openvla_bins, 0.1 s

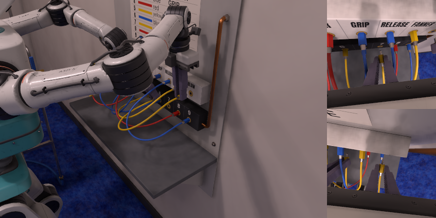R 58 -48 915, 7 81 58, 62 42 -66, 14. L -33 -48 1035, 48 71 51, 58 18 -79, 14. Camera 687, 1 -85 -53

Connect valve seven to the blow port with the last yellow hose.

129 128 129 128 128 128 0 130 134 131 128 128 127 0
